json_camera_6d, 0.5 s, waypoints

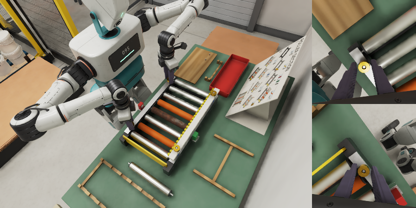R -119 95 932, 10 57 81, -15 -80 58, 35. L 73 -136 1069, 11 57 81, 45 70 -55, 35. Base. Camera 885, -10 -57 -81
{"right": {"position": [-0.119, 0.095, 0.932], "rotation": [-0.984, 0.179, -0.003, -0.147, -0.799, 0.583], "gripper": 0.035}, "left": {"position": [0.073, -0.136, 1.069], "rotation": [0.886, -0.426, 0.185, 0.452, 0.701, -0.552], "gripper": 0.035}, "base": [0.000, 0.000, 0.000]}

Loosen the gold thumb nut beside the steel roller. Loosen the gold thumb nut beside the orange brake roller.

{"right": {"position": [-0.119, 0.095, 0.932], "rotation": [-0.571, -0.633, 0.523, 0.815, -0.517, 0.263], "gripper": 0.035}, "left": {"position": [0.073, -0.136, 1.069], "rotation": [0.802, 0.435, -0.410, -0.589, 0.694, -0.415], "gripper": 0.035}, "base": [0.000, 0.000, 0.000]}
